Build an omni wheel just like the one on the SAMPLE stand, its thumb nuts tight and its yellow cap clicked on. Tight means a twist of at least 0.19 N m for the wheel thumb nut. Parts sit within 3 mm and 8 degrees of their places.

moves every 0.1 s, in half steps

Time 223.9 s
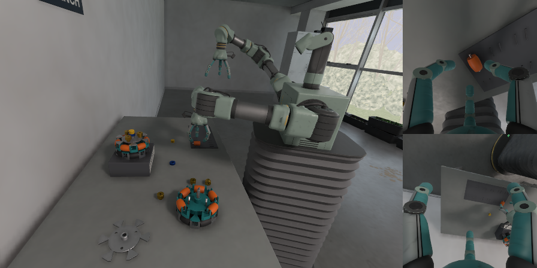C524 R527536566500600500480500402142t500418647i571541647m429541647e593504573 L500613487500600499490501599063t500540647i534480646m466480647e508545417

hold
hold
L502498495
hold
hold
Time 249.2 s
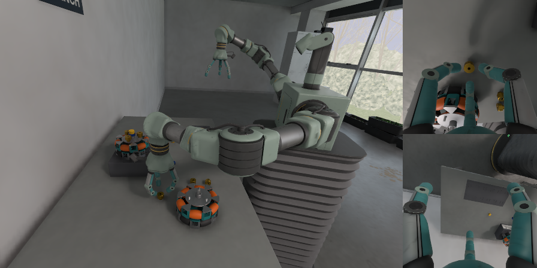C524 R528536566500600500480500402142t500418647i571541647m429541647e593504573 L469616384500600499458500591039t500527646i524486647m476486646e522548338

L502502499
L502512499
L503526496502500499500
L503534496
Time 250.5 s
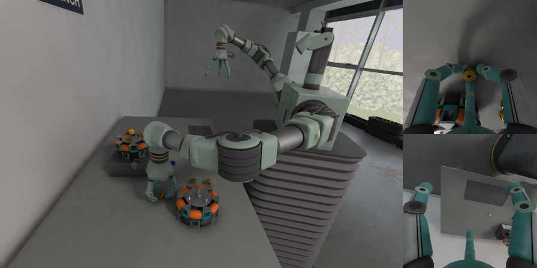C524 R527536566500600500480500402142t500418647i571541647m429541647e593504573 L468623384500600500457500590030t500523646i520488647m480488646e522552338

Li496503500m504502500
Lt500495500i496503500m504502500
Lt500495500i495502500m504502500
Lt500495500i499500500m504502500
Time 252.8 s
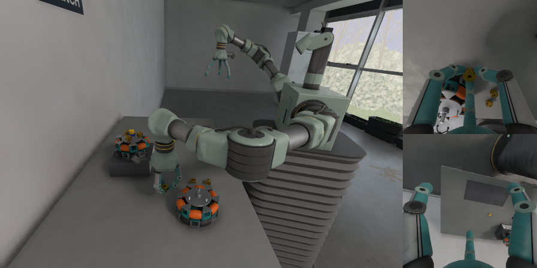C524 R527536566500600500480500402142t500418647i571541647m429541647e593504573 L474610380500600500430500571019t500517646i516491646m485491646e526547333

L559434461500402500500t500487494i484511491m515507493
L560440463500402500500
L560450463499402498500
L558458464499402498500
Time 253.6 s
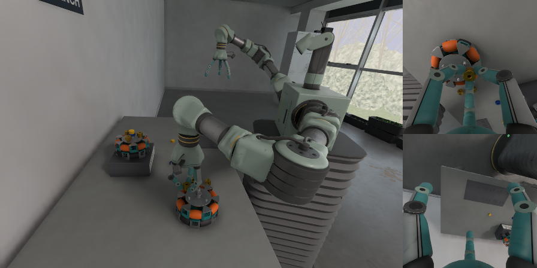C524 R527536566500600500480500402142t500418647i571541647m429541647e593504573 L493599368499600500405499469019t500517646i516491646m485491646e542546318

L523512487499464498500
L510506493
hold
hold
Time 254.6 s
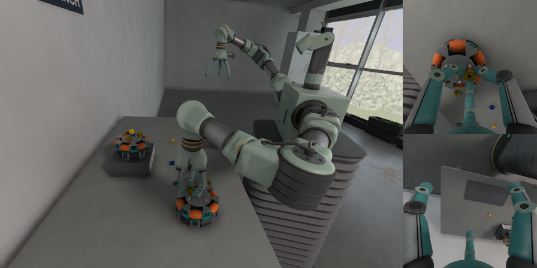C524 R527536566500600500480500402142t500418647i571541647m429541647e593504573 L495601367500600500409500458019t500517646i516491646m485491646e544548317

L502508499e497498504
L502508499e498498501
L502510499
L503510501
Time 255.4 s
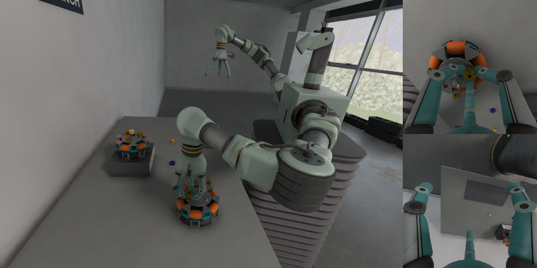C524 R527536566500600500480500402142t500418647i571541647m429541647e593504573 L495605367500600500409500458019t500517646i516492646m485491646e544549316

L503496501
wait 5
Lt500490495i487509493m510507495
L504498500t500496498i495503497m504503498
Lt500501500i501500500m499500500
Lt500502500i502499500m498499500
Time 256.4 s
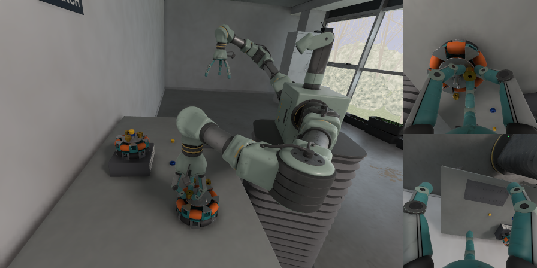C524 R527536566500600500480500402142t500418647i571541647m429541647e593504573 L495605367500600500409500458022t500519647i517491647m484491646e544548316

L503498501t500502500i503498500m498498500
Lt500503500i503498500m497498500
Lm498498500
Li501499500m499499500
L502496499m499499500
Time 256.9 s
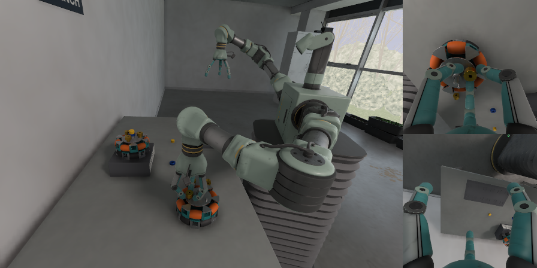C524 R527536566500600500480500402142t500418647i571541647m429541647e593504573 L495605367500600500409500458028t500522647i520489647m481489646e544549316

L502482499
L502468499i500499500
L502460499
L503462501m499500500
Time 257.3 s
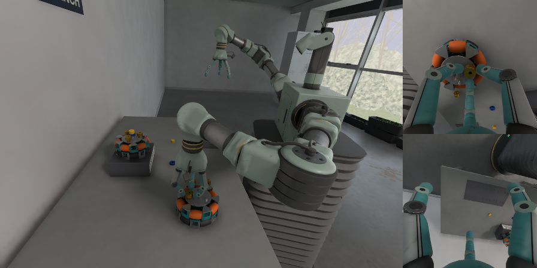C524 R527536566500600500480500402142t500418647i571541647m429541647e593504573 L495602367500600500409500458029t500522647i520489647m481489646e544547316

L503474501
hold
hold
hold
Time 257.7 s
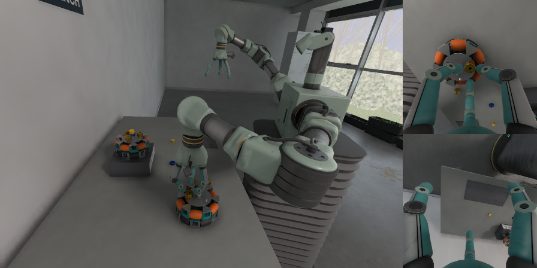C524 R527536566500600500480500402142t500418647i571541647m429541647e593504573 L495598367500600500409500458030t500522647i520488647m480489646e544546317

L502496499500450500500t500496500i497502500m502501500
L502496499500402500500t500489500i490506500m510505500
L502496499502362499500
L502496499500354500500t500494500i495503500m506503500
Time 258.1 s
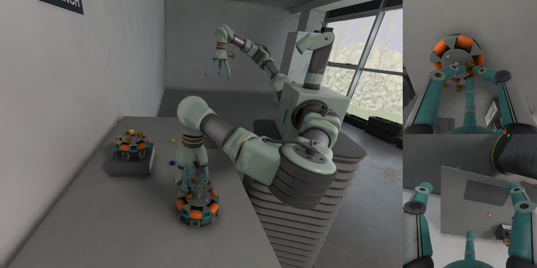C524 R527536566500600500480500402142t500418647i571541647m429541647e593504573 L495598367500600500436500423014t500514647i514492647m486492647e544547317

L503496501500352500500t500497500i496502500m504502500
L503498501500350500500t500495498i494503497m505503498
L503498501500350500500t500499500i498501500m502501500
L502500499500350500500
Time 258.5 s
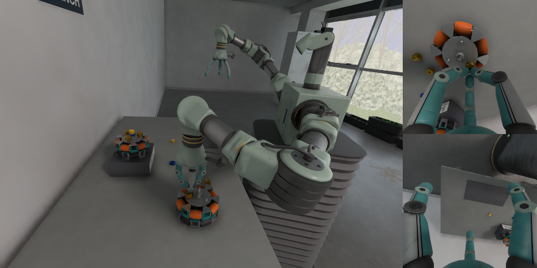C524 R527536566500600500480500402142t500418647i571541647m429541647e593504573 L495598367500600500519500402003t500509646i508495646m491495646e543550317

L502504499500352500500e494516505
L502512499500360500500
L503518501500400500500
L503518501500456500500
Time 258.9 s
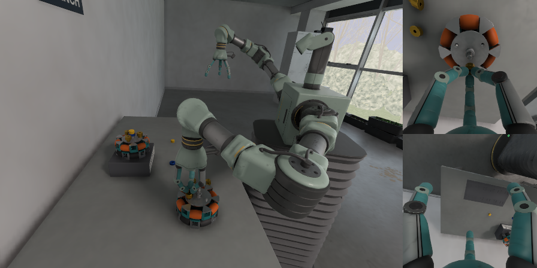C524 R527536566500600500480500402142t500418647i571541647m429541647e593504573 L495600367500600500584500446006t500511647i510494647m491494646e543553317

L503512501500532500500
L502506499500594500500
L502506499500634500500
L502506499500648500500
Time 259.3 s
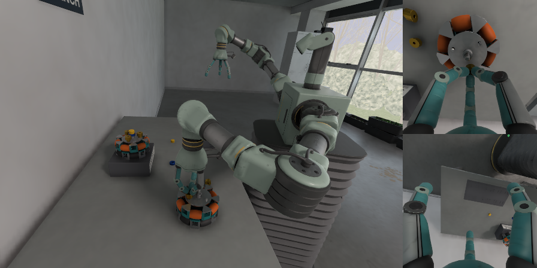C524 R528536566500600500480500402142t500418647i571541647m429541647e592504573 L495601367500600500560500420006t500512647i509495646m490495646e543553317

L502506499500652500500t500499499
L501506497500652500500i502499501m500498501
L501506497500652500500t500498499i502498501
L501506497500652500500m500497501
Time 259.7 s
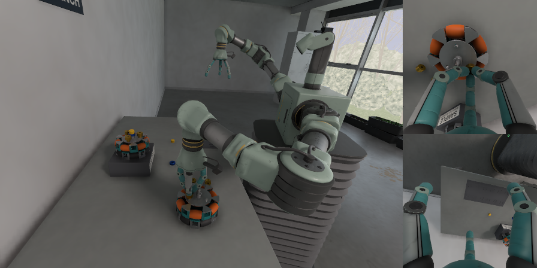C524 R528536566500600500480500402142t500418647i571541647m429541647e592504573 L495601367500600500477500403006t500513647i509495646m491496646e544550317

Re495498498 L502506499500652500500e498482501
L502506499500652500500t500497499
L503506501500652500500m499497502
L503506501500652500500m498497502
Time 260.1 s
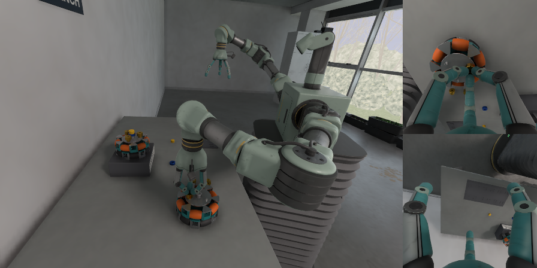C524 R527536566500600500480500402142t500418647i571541647m429541647e592504573 L495601367500600500410500457006t500512647i510494646m492495646e544547317

L503506501500652500500i501499502m498497502
L503506501500652500500
L503506501500652500500m497497502
L503506501500652500500t500498499m497497502
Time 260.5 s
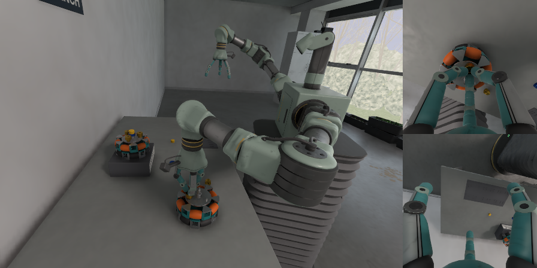C524 R528536566500600500480500402142t500418647i571541647m429541647e592504573 L495601367500600500409500542006t500511647i510493647m492494646e544546317

L503508501500652500500m496497501
L504508498502652499500t500500499i501501501
L504508498502654499500t500501500i501502501m496498501
L504508498502654499500e499486503
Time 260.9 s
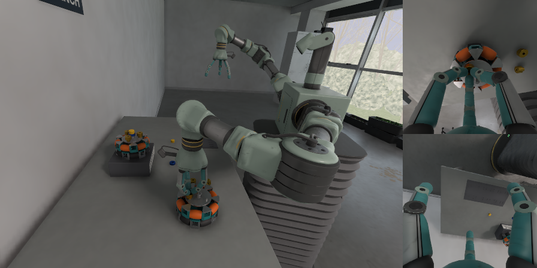C524 R527536566500600500480500402142t500418647i571541647m429541647e592504573 L495601367500600500475500597006t500510646i509492647m490493646e544544317

L504508500500652500500t500501501i502503501m497499502
L504506500500652500500
L504506500499652498500m498499502
L504508500499652498500i503503501
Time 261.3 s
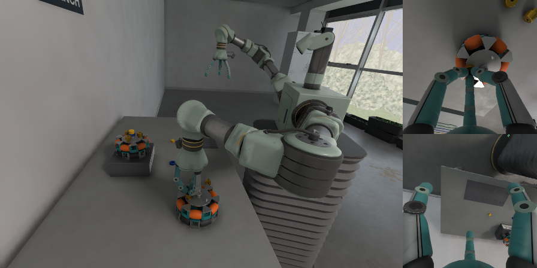C524 R528536566500600500480500402142t500418647i571541647m429541647e592504573 L495601367499600500560501580006t500511647i508493647m490494647e544541317

L504508500499652498500i504503501
L504508500502644499500i504503501
L504508498501604497500i504503501m499498501
Li504502501
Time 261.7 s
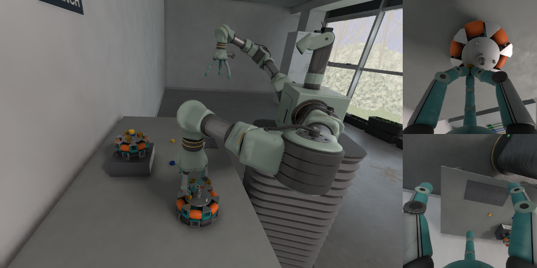C524 R528536566500600500480500402142t500418647i571541647m429541647e592504573 L495601367499600500599501512006t500511647i509495647m489494647e544540317

Li504501501
hold
hold
L504496498500502500500m500498502
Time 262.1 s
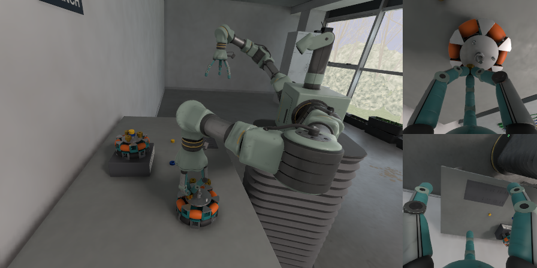C524 R528536566500600500480500402142t500418647i571541647m429541647e592504573 L495601367500600500600500504006t500511647i510496646m490494646e544540317

L504488498500494500500i504500502
L502486499500454500500
L502488499500406500500i499498500m500499500
L504494498500368500500i497499499m501501499
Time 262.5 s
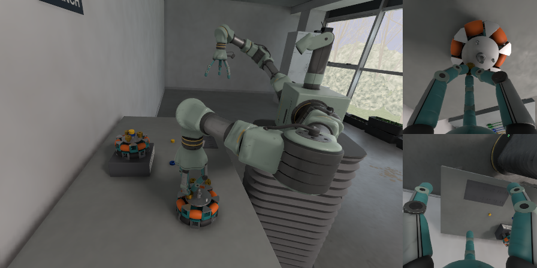C524 R527536566500600500480500402142t500418647i571541647m429541647e593504573 L495599367500600500596500526009t500511647i513496648m489493648e544540317

L504496498500354500500m501502498e498502501
L502498499500350500500
L502496499500350500500i499500499
L501498502500352500500
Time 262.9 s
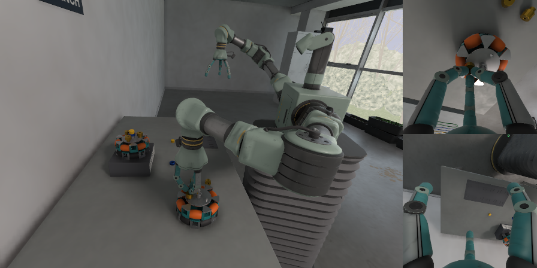C524 R527536566500600500480500402142t500418647i571541647m429541647e593504573 L495599367501600500542500591006t500511647i510495647m491495646e544541317

L503498501500352500500
L503498501500352500500
L502496499500350500500
L502498499498350501500
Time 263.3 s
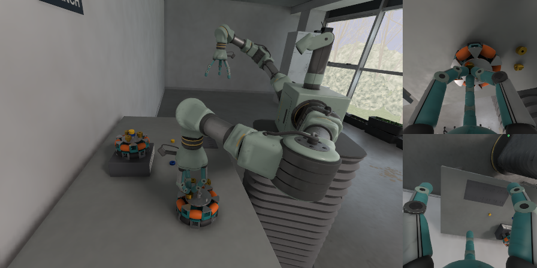C524 R527536566500600500480500402142t500418647i571541647m429541647e593504573 L495599367501600500456500590006t500511647i510495646m491495646e544543317

L502498499498350501500
L503498501500352500500
L503498501500352500500
L504498500500350500500
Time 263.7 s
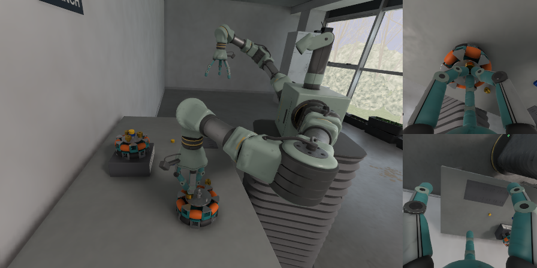C524 R527536566500600500480500402142t500418647i571541647m429541647e593504573 L495599367500600500403500523006t500511647i510495646m491495646e544546316

L502498499500350500500
L502498499500350500500e494508505
L502498499500352500500
L502498499500352500500
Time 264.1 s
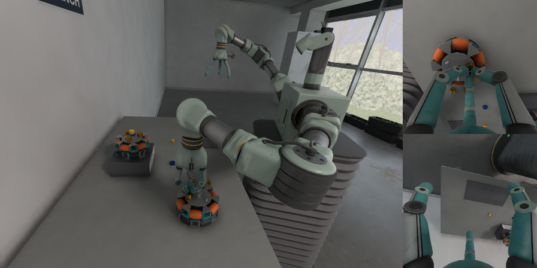C524 R527536566500600500480500402142t500418647i571541647m429541647e593504573 L495599367500600500421500439006t500511647i510495646m491495646e544547316

L503498501500352500500
L503496501500350500500
L503496501500350500500
L502496499500350500500
